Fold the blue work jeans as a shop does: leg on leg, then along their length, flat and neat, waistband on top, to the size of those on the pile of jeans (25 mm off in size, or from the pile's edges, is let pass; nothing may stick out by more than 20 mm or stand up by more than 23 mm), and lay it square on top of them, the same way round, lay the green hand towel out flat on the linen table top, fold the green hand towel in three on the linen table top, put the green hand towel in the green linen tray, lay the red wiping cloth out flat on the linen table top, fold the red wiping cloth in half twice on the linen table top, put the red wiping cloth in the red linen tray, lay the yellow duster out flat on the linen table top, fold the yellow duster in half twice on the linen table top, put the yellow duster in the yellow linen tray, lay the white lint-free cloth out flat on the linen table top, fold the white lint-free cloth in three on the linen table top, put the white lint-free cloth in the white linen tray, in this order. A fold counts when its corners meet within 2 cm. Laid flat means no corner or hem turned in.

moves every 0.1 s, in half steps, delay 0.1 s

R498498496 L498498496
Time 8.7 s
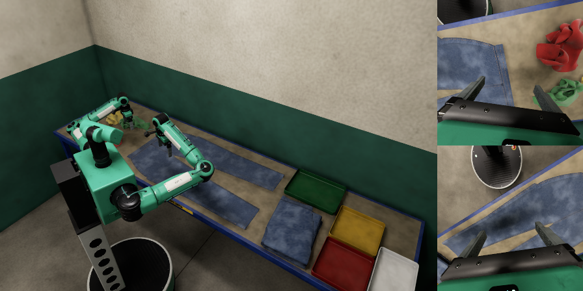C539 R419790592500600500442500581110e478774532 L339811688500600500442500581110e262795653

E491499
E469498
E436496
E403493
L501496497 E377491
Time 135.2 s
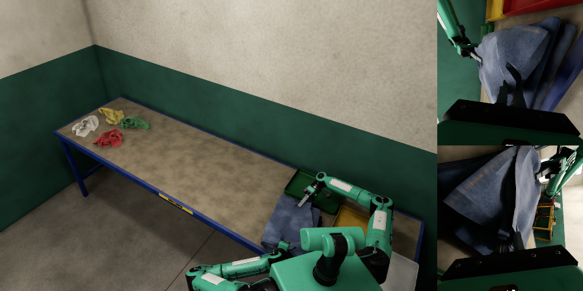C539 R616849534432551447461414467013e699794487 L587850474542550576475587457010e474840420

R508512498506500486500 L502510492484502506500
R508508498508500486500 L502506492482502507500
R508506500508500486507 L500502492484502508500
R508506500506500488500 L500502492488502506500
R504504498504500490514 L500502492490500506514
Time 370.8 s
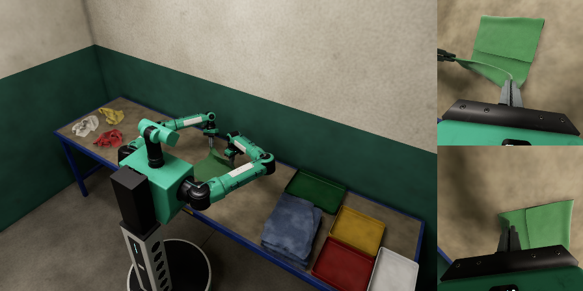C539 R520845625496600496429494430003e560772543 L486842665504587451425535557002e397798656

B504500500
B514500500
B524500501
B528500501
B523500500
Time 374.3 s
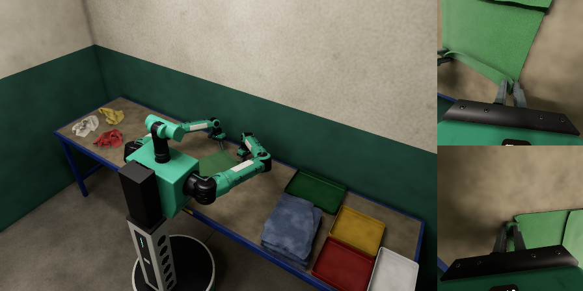C539 R540865645488598488430483431015e559786562 L506865686526593473434537565014e406807662

R501494502504498495500 L495494503510500508503
R507496507505500494500 L492494506507500507500
R514496513505500494503 L487494509506500505500
R516496513505500494500 L484496511505500504500
R515496514505500494500 L482498512503500505503
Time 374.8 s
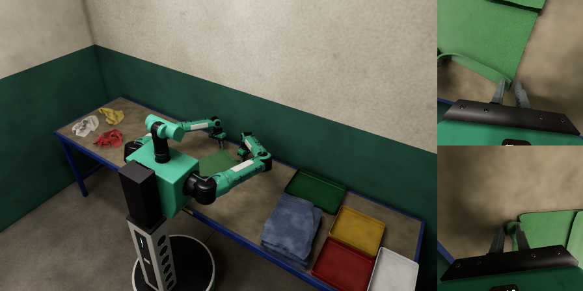C539 R542864647492599492430488430025e559785562 L505864687520596479432529567023e407805662

R516498516507500495500 L483498514503500505500
R515494514507500495503 L485494510505502504500
R510478508505500494500 L486478500511512505500
R503460501505500494500 L486460487516522509504
R498452497505500494500e505470497 L489450484517526510500
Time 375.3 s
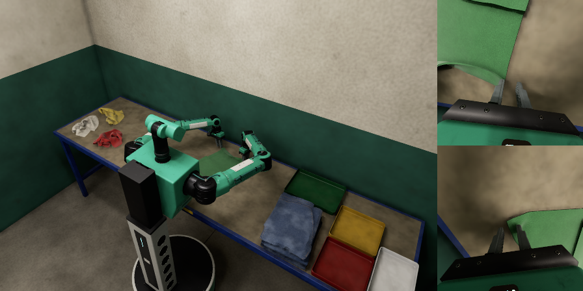C539 R546861651497600497430496429027e559784562 L500861690515598485435521573030e405803663

R495456493505500497500 L489456484514528510500
R487470485503500498500 L484472477511532505500
R475488474502500499505 L477490470507534503500
R467496469 L476496468503536501500e480494506
R466496468 L475496467503536501500
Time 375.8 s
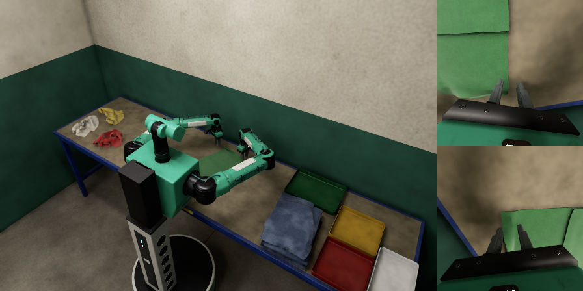C539 R542854647500600501430500429032e562777558 L496854684506600493458509590030e402797665

R467496467 L476494468503536501500
R467496467 L475498467503536501500
R467498467e507494493 L475498467503536501500
R466498468498500501503e506492491 L475498467501536502500
R467496467e504496492 L477498467501536502500
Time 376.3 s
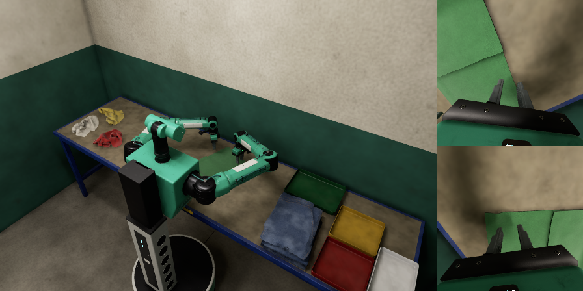C539 R534853638500600500430500429033e566776553 L489853676504600494491506599030e395796667

R468498468500500500494e504498492 L477498467503536501500
R468498468 L477496467503536501500
R467496467 L477496467503534501500
R467494467 L477496467503534501500
R467496467 L475498467503536501500e484492501
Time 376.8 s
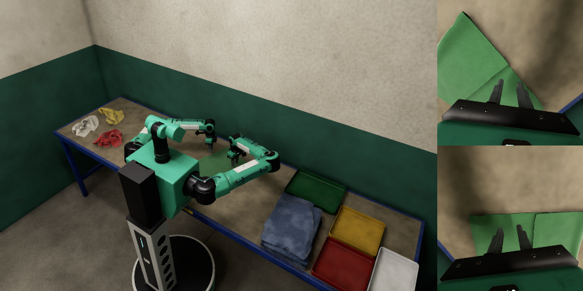C539 R525853630500600500430500429030e568774550 L483853667502600496524503597030e390796668

R468496468 L476496468503536501500
R467498467 L476496468503536501500
R467500467 L476500468503536501500
R467498467 L477498467503536501500
R467496467 L477496467503536501500
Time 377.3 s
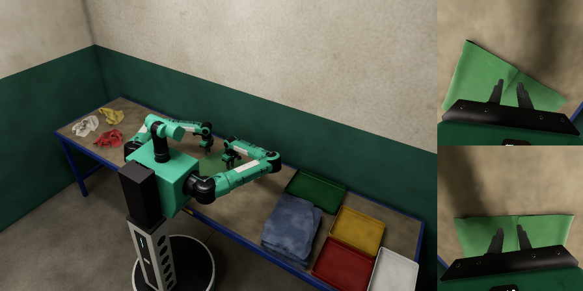C539 R517852622500600500430500429030e569773548 L477853659500600499555501583030e385795669

R470496467 L478496469503532501500
R481498479 L486496480500520500500
L495498493500508500500
hold
hold
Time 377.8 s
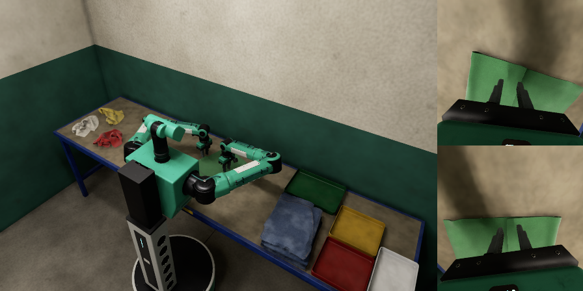C539 R512852616500600500429500429030e569773547 L474852654500600500571500571030e382794669

B499501500
B492505499
B479512498
B467519498
B463523498
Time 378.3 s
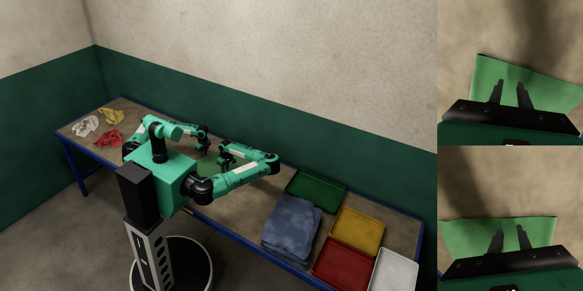C539 R507853614499600500429499429030e565773545 L469853651500600500571500571030e378794667

B467521498
B478513498
hold
hold
hold
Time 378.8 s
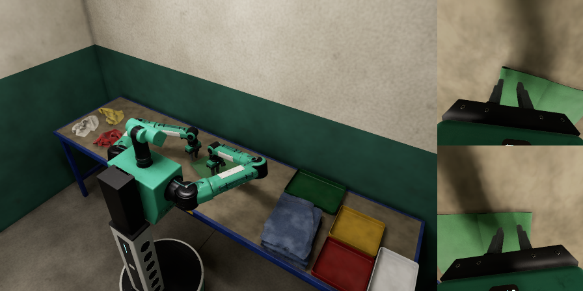C539 R493852607500600500429500430030e551774537 L456852645500600500571500570030e364794661

L495496496
hold
hold
hold
hold
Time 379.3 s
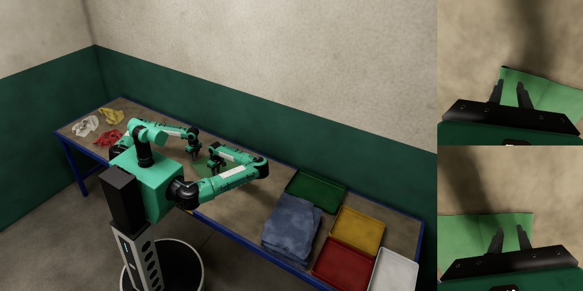C539 R494852607500600500429500430030e551773537 L456852645500600500571500570030e364794661

hold
hold
R520502515498506501500 L528500522498506501500
R542506532497514502500 L561506548498514504500
R554510538496516505500 L577508558496516505500
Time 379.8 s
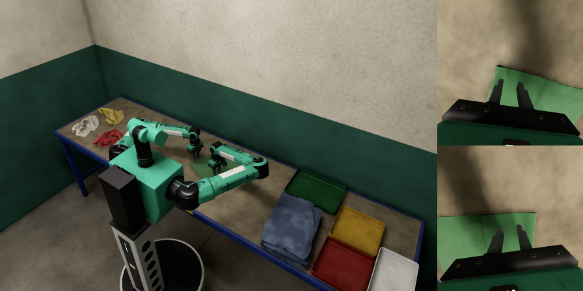C539 R497853610500600499427499432030e551774537 L460853649500600499573501568030e367794661

R551512535496514505500 L572512554498514504500
R542526529498512504500 L558526545498512501500
R527540520498510501500e492524513 L539540531498510501500
R514530510e494514512 L519530516
L506510505e515502497
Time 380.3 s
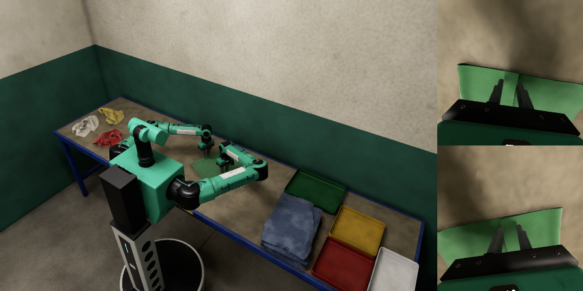C539 R508860618496600496419494441030e550779539 L476860661495600496580506559030e384796657

R499498498
hold
hold
hold
R500504503 L499504498
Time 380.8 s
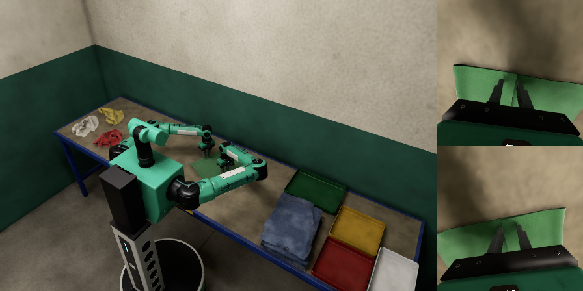C539 R508860618496600497419495441030e550779539 L476860661496600497580505559030e386796657

R501510504 L498510497
L498508497
R500502500
hold
hold
R499504498 L499504498
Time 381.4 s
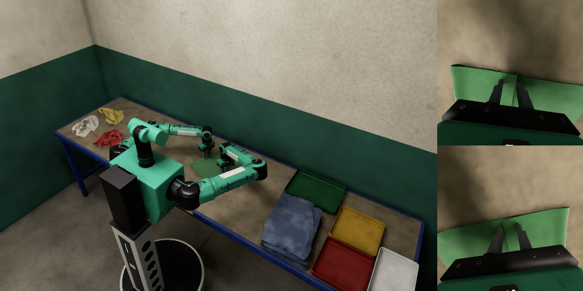C539 R509862619496600497419495441030e549780540 L476862661496600497580505559030e386797657

R499510498 L499508498
R499512498 L499512498
R499510498 L500510500
R499506498 L499508498
R499504498 L499506498
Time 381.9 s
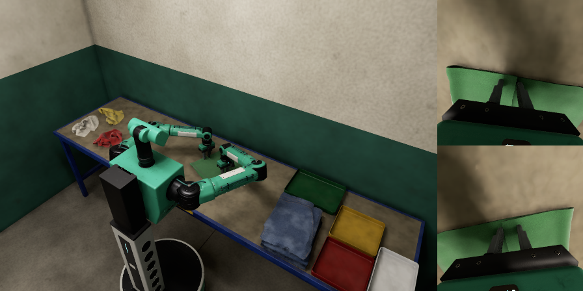C539 R509865619496600497419495441030e549781540 L476865661496600497580505559030e386798657

R499504498 L499506498
R499504498 L499504498
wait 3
R499502498
L499502498
hold
hold
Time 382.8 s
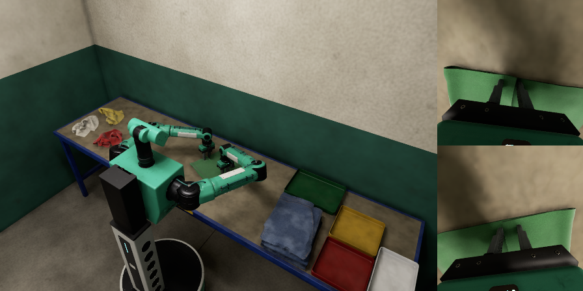C539 R509866619496600497419495441030e549782540 L476866661496600497580505559030e386799656

R498502497500500500496 L499502498500500500496
R496504498 L496502498
R495502496500500500496 L495502496500500500495
R495502496 L495502496
R497502495498500501495 L495502496500500500496
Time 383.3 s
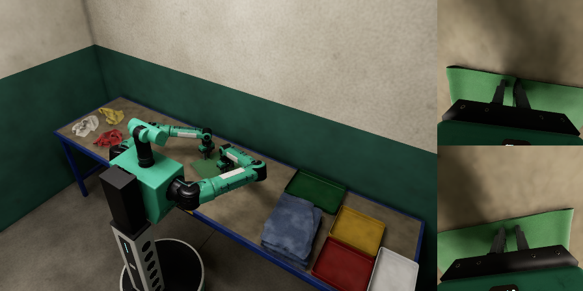C539 R508866618496600497419495441022e549782540 L476866661496600497580505559021e386799656

R497502495
R495504496500500503494 L496502498500500500495
R495502496 L495502496
R494502495500500500496 L495502496498500501497
L495502496
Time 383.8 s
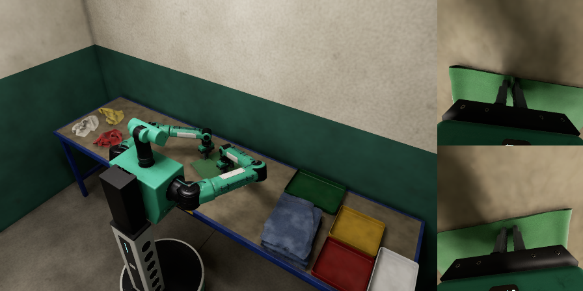C539 R508866618495600496419494441013e549782540 L475866660496600497581505559012e385799656

R495502496498500501497 L496502498500500500497
R497502495 L493502497
R495504493500500500495
R494502495500500500500 L495502496
R495502496
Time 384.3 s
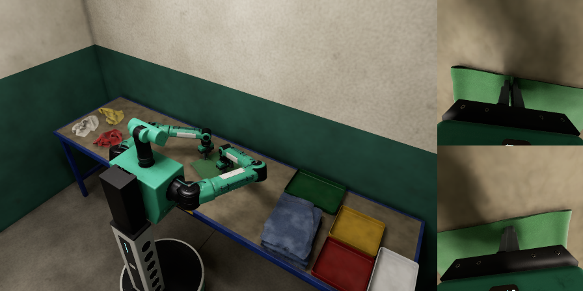C539 R507866617495600496419494441000e549782540 L474866659495600496581506559005e385799657

L496504498
L497502500
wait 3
R498492497498500501500
R499482498498500501514
R500484500500500503510
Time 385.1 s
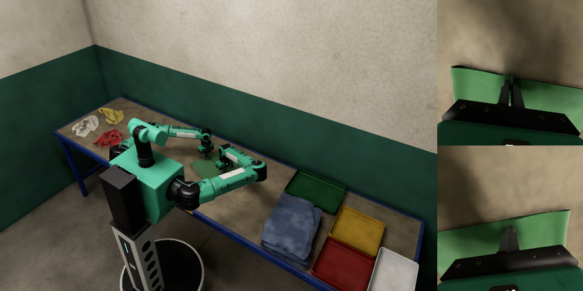C539 R507865617494600495419493441000e549782540 L474866659495600496580506559005e384800657

R502490503500500503517
R504494502
R504494502498500501515
R504494502
R502496503
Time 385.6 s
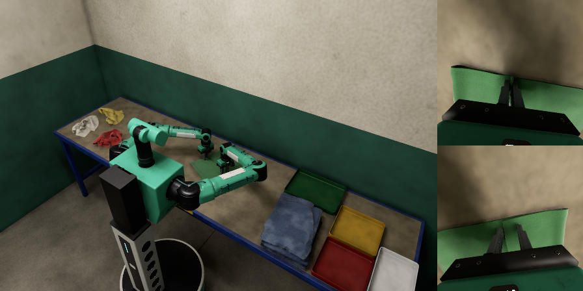C539 R508863618493600495419491441030e550781540 L474866659495600496581506559005e384800657

hold
R500500500
hold
hold
R499500498
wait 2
R499502498
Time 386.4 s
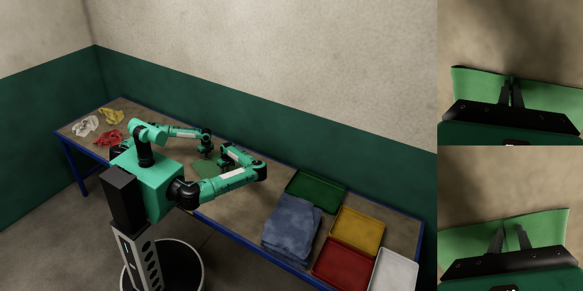C539 R508863618493600494420491441030e549781540 L474866659495600496581506559005e384800657

R499506498
R499510498
R499510498
R499508498
R497506500
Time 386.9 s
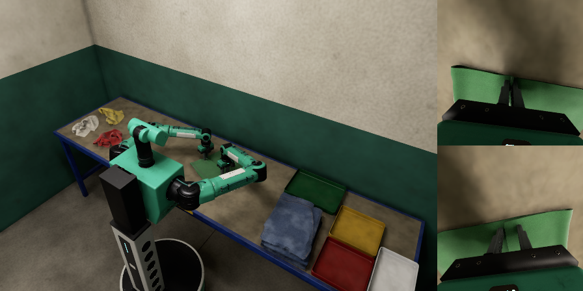C539 R508865618493600494419491441030e549783540 L474866659495600496581506559005e384800657

R497504500
R499504498
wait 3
R499502498
R499504498
hold
R499504498500500500496
R498504497498500501500
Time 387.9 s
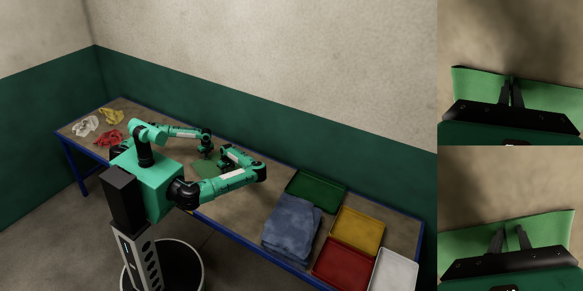C539 R508866618493600495419491441030e549783540 L474866659495600496580506559005e384800657

R497504495498500501495
R495504496498500501500
R495504496500500503495
R495504496498500504500
R495504493497500502494
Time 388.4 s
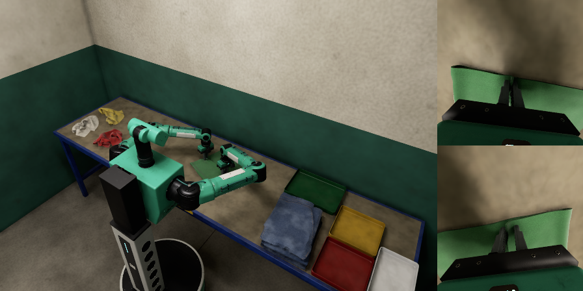C539 R508866618492599494420490441018e549784540 L474866659495600496580506559005e384800657

R494504495
R495504496498500501496
R497504495
R497504495500500503497
hold
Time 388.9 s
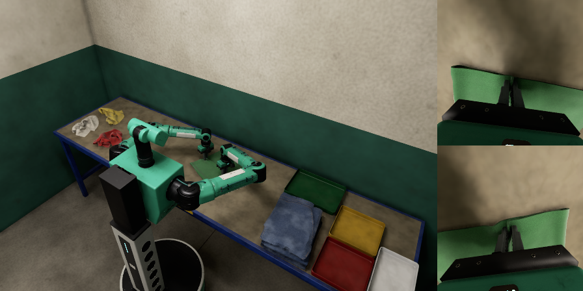C539 R507866617490599492420487442009e549784540 L474866659495600496580506559005e384800657

R497504495497500502500
R494504495
R494504495498500501500
hold
hold
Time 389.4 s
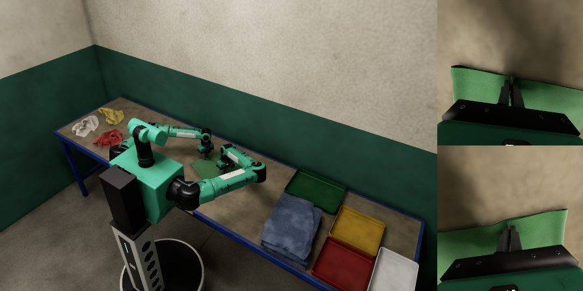C539 R506866617488599491420485442004e549785540 L474866659495600496580506559005e384800657

hold
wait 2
R495490493 L493490497500500503500
R491474491502500499500 L489474495498500504500
R488456489504500495500 L486458490496500505500
R484444487504498495500 L484448487496500505500
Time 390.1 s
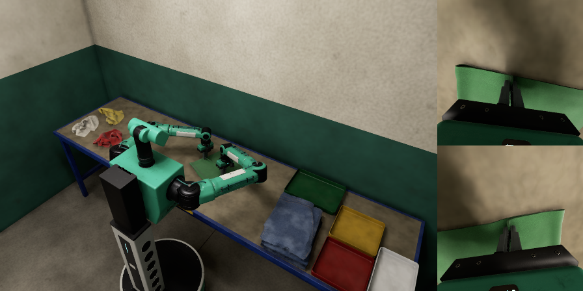C539 R505863616489599492420486442004e550784539 L473863659493600495580508559004e384799657

R476444483 L477446482498500504495
R472448481e502474499 L472448481498500504500
R468452476497502502500e502474499 L468450479498500504500
R466454475498500504500 L466452475498500504500
R463460472 L463458472
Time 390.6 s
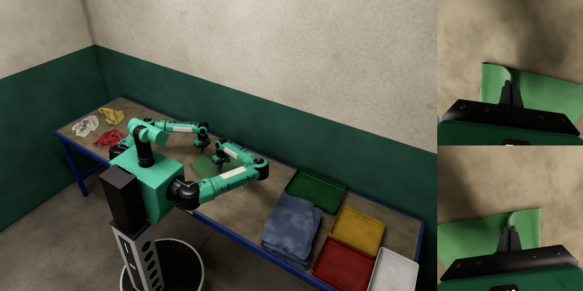C539 R498849611490599492420487441004e551776537 L466849654490599493580512559003e379793659

R462464470 L461466469
R460472467 L457474467
R456480465500500497500 L455480463502498499500e463490506
R455484463502498496500e496486505 L454484462500498497500
R455484463e496484505 L452484463500500497500
